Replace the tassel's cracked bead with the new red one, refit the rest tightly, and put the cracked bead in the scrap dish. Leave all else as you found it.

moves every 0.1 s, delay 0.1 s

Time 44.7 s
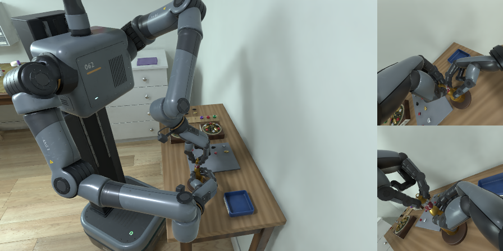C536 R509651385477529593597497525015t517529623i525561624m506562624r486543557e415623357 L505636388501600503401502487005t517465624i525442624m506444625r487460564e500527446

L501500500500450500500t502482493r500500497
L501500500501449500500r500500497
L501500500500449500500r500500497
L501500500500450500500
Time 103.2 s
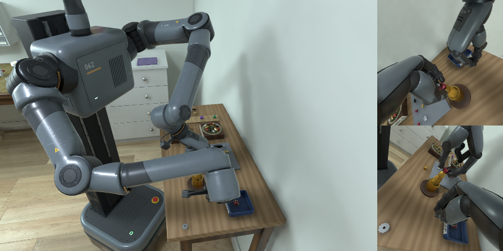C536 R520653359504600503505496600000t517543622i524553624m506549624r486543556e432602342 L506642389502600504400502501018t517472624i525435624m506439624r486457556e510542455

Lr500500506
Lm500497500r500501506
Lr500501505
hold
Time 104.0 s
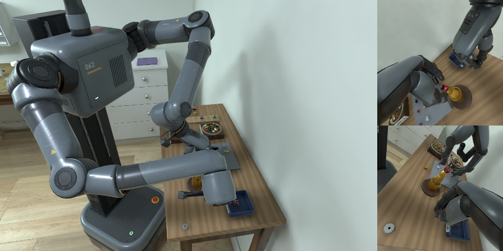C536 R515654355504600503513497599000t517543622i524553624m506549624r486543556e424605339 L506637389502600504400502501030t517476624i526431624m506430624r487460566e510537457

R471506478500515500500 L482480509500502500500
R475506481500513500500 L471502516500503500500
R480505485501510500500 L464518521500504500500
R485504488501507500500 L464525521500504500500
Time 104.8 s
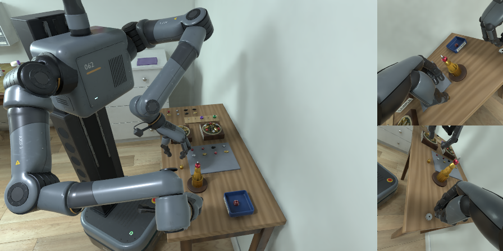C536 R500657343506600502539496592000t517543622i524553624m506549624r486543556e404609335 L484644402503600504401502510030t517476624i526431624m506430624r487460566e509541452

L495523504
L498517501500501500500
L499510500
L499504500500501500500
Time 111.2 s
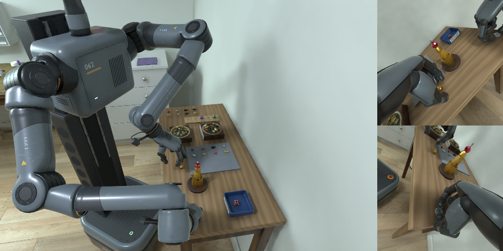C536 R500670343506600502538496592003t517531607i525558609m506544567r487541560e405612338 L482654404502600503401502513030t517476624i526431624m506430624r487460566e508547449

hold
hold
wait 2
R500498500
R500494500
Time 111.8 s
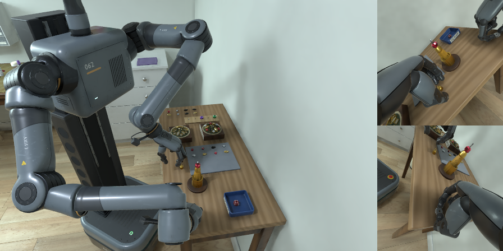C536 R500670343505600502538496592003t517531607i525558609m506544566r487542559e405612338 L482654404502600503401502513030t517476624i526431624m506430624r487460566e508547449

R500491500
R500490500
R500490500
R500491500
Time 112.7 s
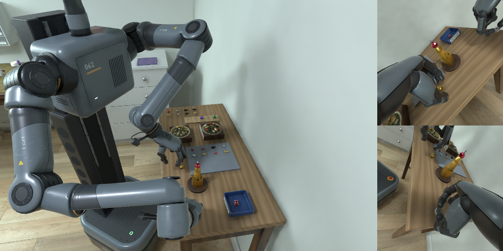C536 R500664343506600502538496592003t517531607i525558609m506544566r487542559e405611337 L482654404502600503401502513030t517476624i526431624m506430624r487460566e508547449

R503483508
R504477512
R503474514
R504473516
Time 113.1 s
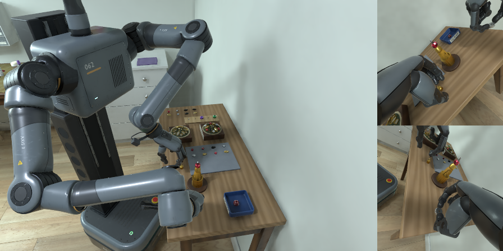C536 R501655347506600502539496592003t517531607i525558609m506544566r487542559e405609336 L482654404502600503401502513030t517476624i526431624m506430624r487460566e508547449

R504473517
R505473518
R506473518
R505474518
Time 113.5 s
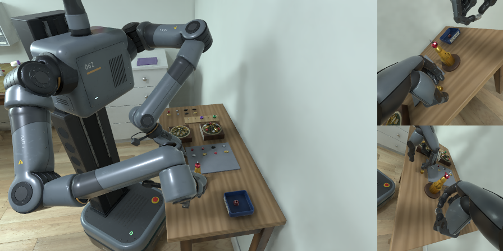C536 R504643355506600502539496592003t517531607i525558609m506544566r487542559e408608335 L482654404502600504401502513030t517476624i526431624m506430624r487460566e508547449

R505475519
R506477521
R507480523
R508483525
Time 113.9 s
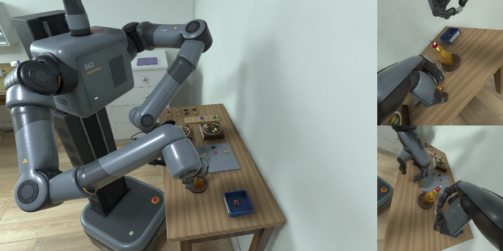C536 R506633364505600502539496592003t517531607i525558609m506544566r487542559e413607335 L482654404502600504401502513030t517476624i526431624m506430624r487460566e508547449

R508487528
R508493530
R507499529
R507503528
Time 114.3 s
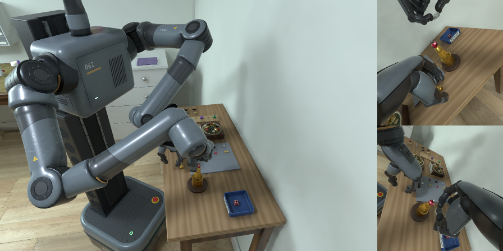C536 R510630377505600502538496592003t517531607i525558609m506544566r487542559e419607338 L482654404502600504401502513030t517476624i526431624m506430624r487460566e508547449

R506507524
R504510517
R503510509
R501506503
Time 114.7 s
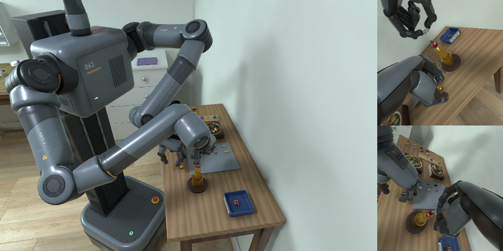C536 R512633384505600502538496592003t517531607i525558609m506544566r487542559e421609341 L482654404502600503401502513030t517476624i526431624m506430624r487460566e508547449

hold
hold
R499503501
R498506502
R498507502
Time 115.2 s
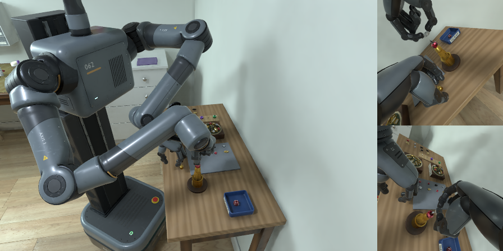C536 R512635385505600502539496592003t517531607i525558609m506544566r487542559e420609341 L482654404502600503401502513030t517476624i526431624m506430624r487460566e508547449

R499506501
hold
R500501500
hold
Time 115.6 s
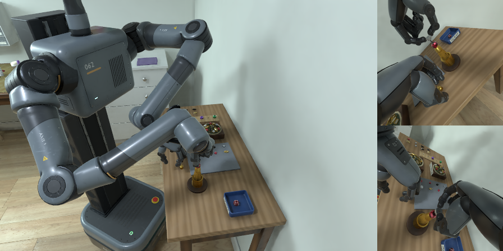C536 R511637385506600502538496592003t517531607i525558609m506544566r487542559e420610342 L482654404502600503401502513030t517476624i526431624m506430624r487460566e508547449

Rt501503499i500496497m500501499r500501499
hold
hold
hold
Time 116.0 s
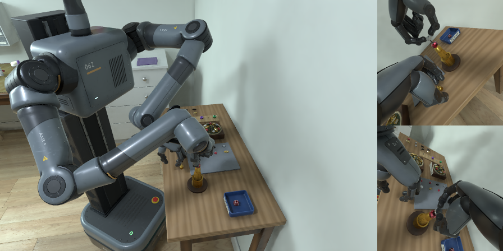C536 R511637385505600502538496592004t517530608i525557608m506545565r487542558e420610342 L482654404502600503401502513030t517476624i526431624m506430624r487460566e508547449

R499499501
R499500501
hold
R500501500
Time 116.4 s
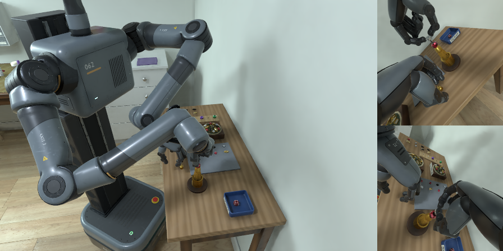C536 R511637385505600502538496592004t517530608i525557608m506545565r487543558e420610342 L482654404502600503401502513030t517476624i526431624m506430624r487460566e508547449

R500502500
R500502500
R500502500
hold
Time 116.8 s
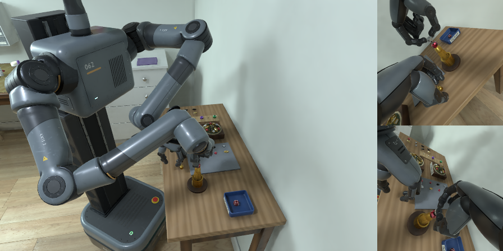C536 R511638385505600502538496592004t517530608i525557608m506545565r487543558e419610342 L482654404502600503401502513030t517476624i526431624m506430624r487460566e508547449

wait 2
R500500501
hold
R501501501
R501502500
R500503500
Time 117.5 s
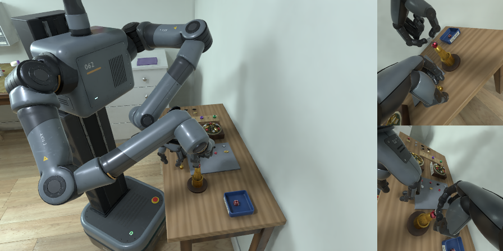C536 R512638386505600502538496592004t517530608i525557608m506545565r487543558e420610342 L482654404502600503401502513030t517476624i526431624m506430624r487460566e508547449

R499503500
R499503500
R500504500
R500504500
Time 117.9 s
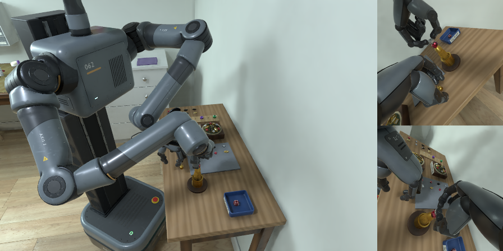C536 R511640385506600502539496592004t517530608i525557608m506545565r487543558e419611342 L482654404502600503401502513030t517476624i526431624m506430624r487460566e508547449

R500503500
hold
hold
Rt501503499i500498499
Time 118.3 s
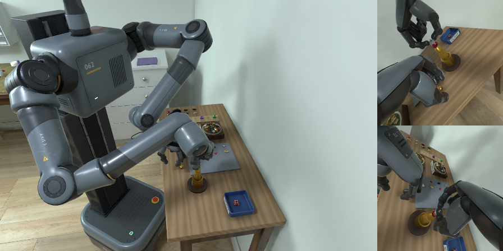C536 R511640385506600502539496592004t517530608i525557608m506545565r487543558e419611342 L482654404502600503401502513030t517476624i526431624m506430624r487460566e508547449

Rt500501500i500499500
Rt500499500i500501500
Rt500498500
Rt500497500i500502500
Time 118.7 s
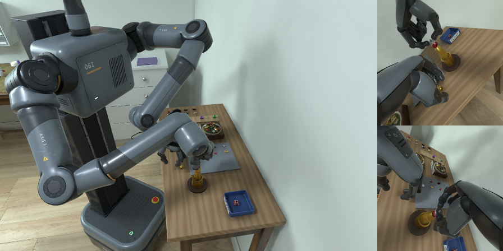C536 R511641385505600502538496592005t517530608i525558608m506545565r487543558e419611342 L482654404502600503401502513030t517476624i526431624m506430624r487460566e508547449

Rt500497500i500503500
Rt500494500i501508500m500499503r500499503
Rt500490500i501513501m500500506r500499505
Rt500486502i502517501m500499507r500498506
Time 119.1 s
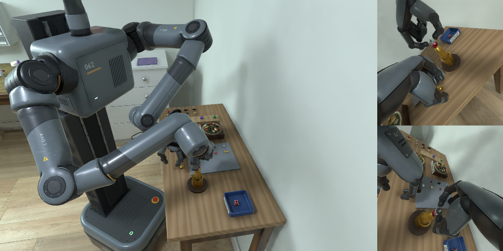C536 R511641385505600502538496592015t517524608i526565608m506544568r487542560e419611342 L482654404502600503401502513030t517476624i526431624m506430624r487460566e508547449

Rt500490502i501513502m500500506r500499505
Rm500500504r500499504
Ri500503501
R500498500500500501500m500500502 L500500500500498500500
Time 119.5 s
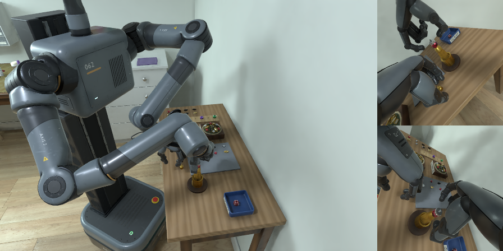C536 R511641385505600502538496592031t517514609i527578610m506544574r487540566e419611342 L482654404502600503401502513030t517476624i526431624m506430624r487460566e508547449

R500487499501501502500 L502501502500492500500
R502476496502503504500 L504501504500485500500
R505474486506509512500 L505501505500482500500
R507479477510514519500 L505502505500481500500
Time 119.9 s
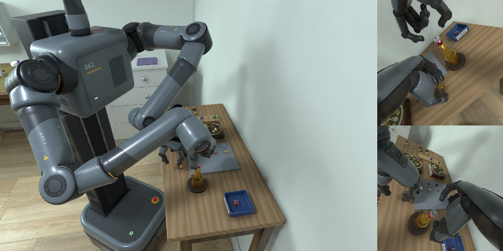C536 R512633383496600506545496589031t517514610i527579610m506544575r487540566e423608341 L483654405502600504400502494030t517476624i526431624m506430624r487460566e509549449

R508488473513517521500 L505502505500481500500
R508497473515517521500 L505501505500481500500
R507506475517517520500 L505501505500481500500
R506513478518517519500 L505501505500481500500
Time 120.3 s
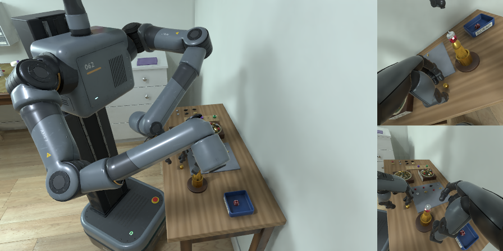C536 R513631373471590533567495574031t517514610i527579610m506544575r487540566e428604341 L484655406500600504406502465030t517476624i526431624m506430624r487460566e509554450

R505519481518517518500 L505502505500482500500
R504522484519517517500 L505502505500482500500
R502523491521517515500 L505501505500481500500
R499523498522518513500 L505501505500481500500
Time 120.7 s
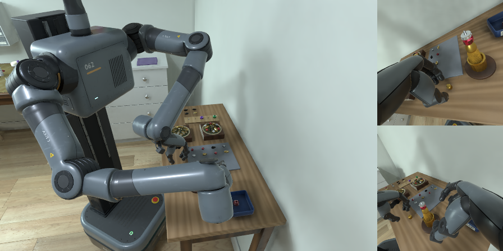C536 R514639368463566566585495552031t517514610i527579610m506544575r487540566e429607344 L486655407499600504420502440030t517476624i526431624m506430624r487460566e510557451

R496523504522517512500 L504501505500481500500
R495521509521516510500 L504501505501483500500
R496517510517513508500 L503501503500490500500
R496513509513510505500
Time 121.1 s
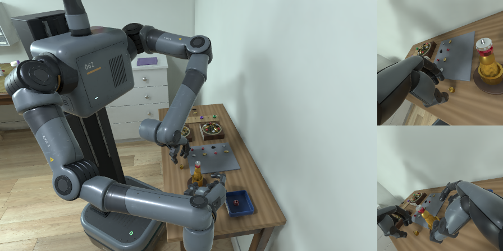C536 R512647373473536589595497530031t517514610i527579610m506544575r487540566e423615349 L488656408498600504436502423030t517476624i526431624m506430624r487460566e511561452

R498507505507505502500
R499502502
R500499500500500500500
hold
hold
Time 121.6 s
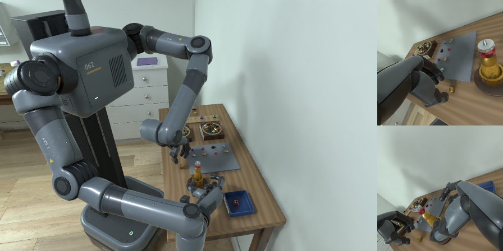C536 R512648374477530593597497525031t517514610i527579610m506544575r487540566e421617351 L488656408498600503436501423030t517476624i526431624m506430624r487460566e511561453

Rt500498503i500504505m500500504
Rt500492510i501512512m500505522
Rt500482513i502521513m500527542
Rt500478509i502519508m500552544
Rt500482503i501515501m500553527
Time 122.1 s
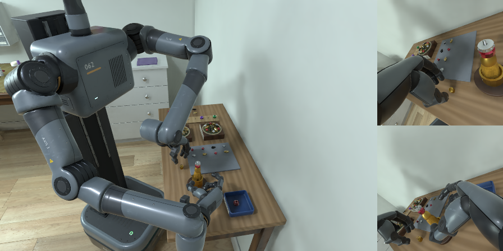C536 R512648374477530593597497525058t517502621i528596624m506555608r487540566e421617351 L488656408498600503436502423030t517476624i526431624m506430624r487460566e511560453

hold
Rm500520500
Rt500498500
hold
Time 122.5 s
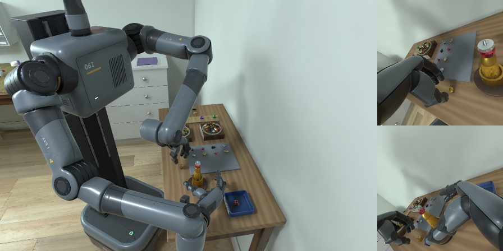C536 R512648374477530593597497525096t517488622i529606623m506604625r487540566e421617351 L488656408498600503436502423030t517476624i526431624m506430624r487460566e511560452

hold
hold
R498503508t500506502i499490502m500495500 L502508499
R495505517t500511502i498485502m500490500 L503517497
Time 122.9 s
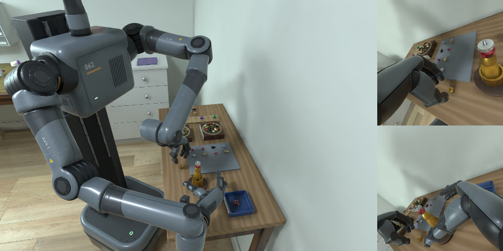C536 R512648374477530593597497525096t517487622i529606623m506607625r487540566e420617352 L488656408498600503436501423030t517476624i526431624m506430624r487460566e510561452

R494505521t500514501i498484501m500488500 L503521497
R495505521t500512500i499488500m500488500 L502519499
R496504518t500510500i499489500m500488500 L501515500
R496503514t500511500i499488500m500488500 L500510500
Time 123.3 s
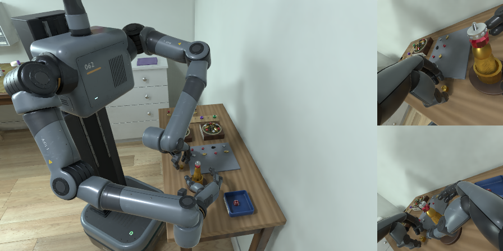C536 R510651383477530593597497525072t517502624i527588625m506593625r487540566e416621355 L489665407498600503436502423030t517476624i526431624m506430624r487460566e509566450

R498502507t500513500i499488500m500488500 L499505500
R499501502t500511500i500495500m500488500
R500500500t500504500m500493500 L500500500
Rt500502500i500497500m500498500r500500499
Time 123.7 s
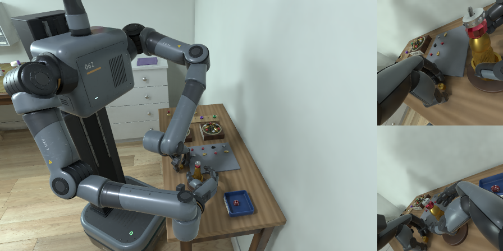C536 R509651386477530593597497525045t517515624i526576625m506578625r487540566e415622356 L489667407498600503436502423030t517476624i526431624m506430624r487460566e509567450

Ri500497500m500498500r500500501
Rt500503500m500497500 Lt500496500i500503500m500503500
Rt500502500m500498500r500500501 L500500500t500495500i500504500m500505500
Rt499500500 L500501500t500495500i500504500
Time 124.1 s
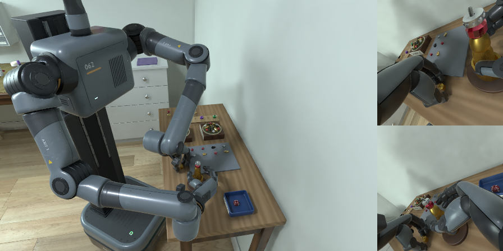C536 R509651386477530593597497525041t517517624i526574625m506575625r487540567e415622356 L489667407498600503436501423027t517475624i525432624m506431624r487460566e509567450

Rt500501500i500499500m500499500 Lt500496500i500504500m500505500
Rt500506499i500497499m500497499r500500498 Lt500496500i500504500m500505500
Rt500502500i500501500m500499500r500500499 Lt500495500i500504500m500505500
Ri500501500 Lt500495500i500504500m500505500
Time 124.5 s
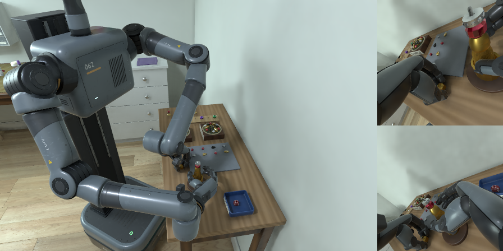C536 R509651386477530593597497525036t517520623i526572624m506573624r487540566e415622356 L489667407498600503436501423017t517471624i525437624m506438624r487460566e509567450

Rr500500501 Lt500495500i500504500m500505500
Lt500494500i500504500m500505500
Lt500494499i500505500m500505500
Lt500498499i500505500m500501500
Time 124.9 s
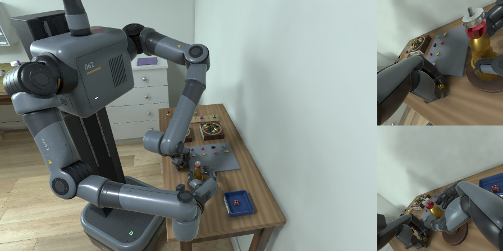C536 R509651386477530593597497525038t517519624i526574625m506574625r487540567e415622356 L489667407498600503436501423009t516467624i525441625m506443625r487460566e509567450

Lt501492498i500502499m500502499
L501500501t502485496i500505498m500505497r500500498
L500497501t503478493i499507497m500508496r500500497
L500493500t502481493i499509497m500508496
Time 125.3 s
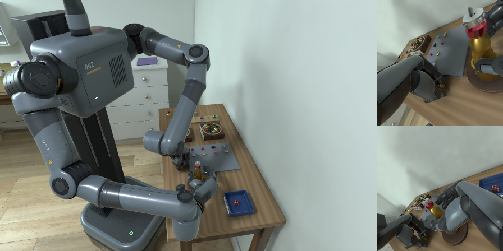C536 R509651386477530593597497525038t517519624i526574625m506574625r487540567e415622356 L489667407498600503436501423006t517465624i525441625m506444624r487460566e509567450

L500488500t502482493i499511496m500509496r500500497
L500487500r500500497
hold
L500498500r500500497
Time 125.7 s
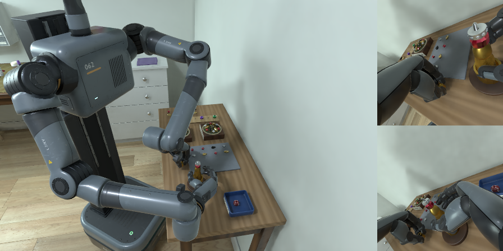C536 R509651386477530593597497525038t517519624i526574625m506574625r487540567e415622356 L489662407498600503436501423004t517463623i525441625m506444624r487460562e510564451

hold
hold
L499487500500493500500r500499498
L499473500500486500500
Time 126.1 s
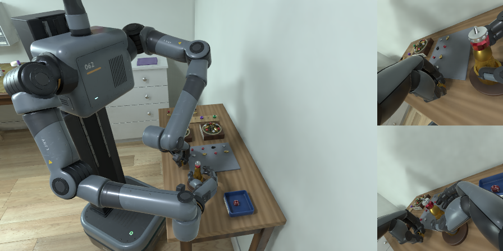C536 R509651386477530593597497525038t517519624i526574625m506574625r487540567e415622356 L489662407498600503437502422004t517463623i525441625m506445624r487460559e510563452

L500462500501480500500
L500456500501477500500t501483494r500499499e504476505
L501452500500475500500e502465505
L501450500500474500500e500463505
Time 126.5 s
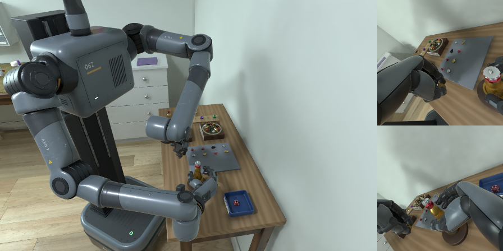C536 R509651386477530593597497525038t517519624i526574625m506574625r487540567e415622356 L489644406498600503464502407004t517463623i525441625m506445624r487459558e511553454

L501450498501472500500i499511496r500499499e498465505
L504452493500471501500e498473505
L511461484500470501500e498485502
L518472476500469501500e494489492
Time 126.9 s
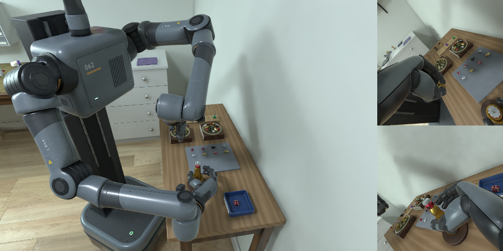C536 R509651386477530593597497525038t517519624i526574625m506574625r487540567e415622356 L491623402496600501506501400004t516463623i525441625m506444624r486457557e511541456

L524485468500470500500e492500482
L525498464500472500500e492515477
L522512468500472500500
L517521476500473500500
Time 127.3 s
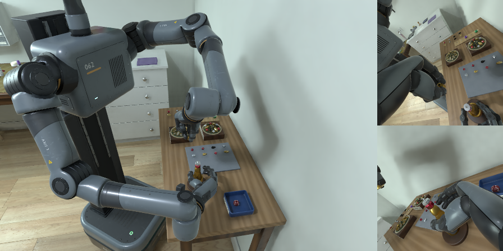C536 R509651386477530593597497525038t517519624i526574625m506574625r487540567e415622356 L502618387495600500549502413004t516463623i525442625m506444624r486457556e507546447

L511525486500478499500
L505525493499483499500
L502520497499488499500
L500515499499492499500
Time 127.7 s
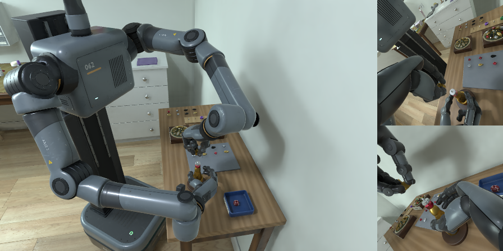C536 R509651386477530593597497525038t517519624i526574625m506574625r487540567e415622356 L507628381496600499574503432004t516463623i525442625m506444624r486457556e507555445

L500508500499496500500
hold
hold
hold
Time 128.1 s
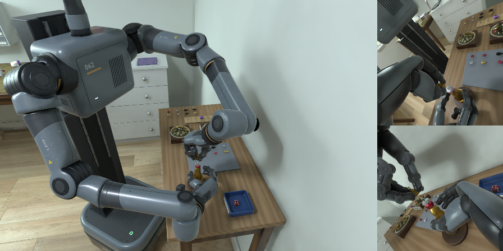C536 R509651386477530593597497525038t517519624i526574625m506574625r487540567e415622356 L508631381496600498577502436004t516463623i525442625m506444624r486457556e507556446

L501503502
L502506503
L502508503
L502508502
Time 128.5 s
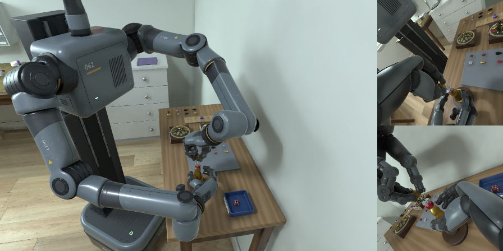C536 R509651386477530593597497525038t517519624i526574625m506574625r487540567e415622356 L508633382496600498577502436004t516463623i525442625m506444624r486457556e507557446

hold
L500501501
hold
hold
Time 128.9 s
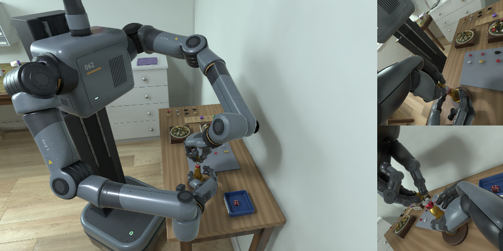C536 R509651386477530593597497525038t517519624i526574625m506574625r487540567e415622356 L508634382496600498577502436004t516463623i525442625m506444624r486457556e507558446

hold
L500500499
L500501499
L500502499t502484494i499512495
L500502500
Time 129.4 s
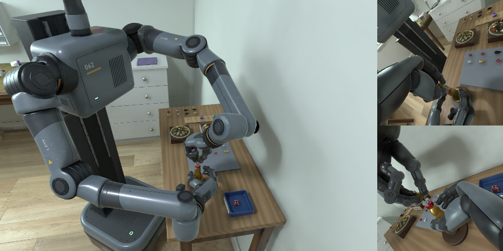C536 R509651386477530593597497525038t517519624i526574625m506574625r487540567e415622356 L509635382496600498577502436004t516463623i525442625m506445624r486457556e507558446

L500503500
L500503500
hold
hold
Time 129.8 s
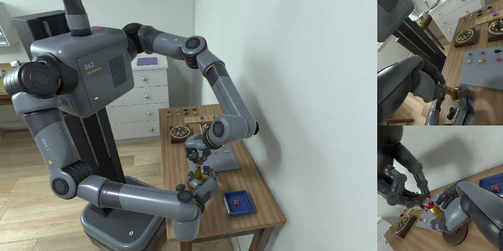C536 R509651386477530593597497525038t517519624i526574625m506574625r487540567e415622356 L508636382496600498577502436004t516464623i524443624m506445624r486457556e507559446

hold
Rt500506500i500495500m500495500 L500501500500502500500t503481494m500509496
L500501500500503500500
Rt500506500i500495500m500495500 L499500500500502500500
Rt500505500i500495500m500495500
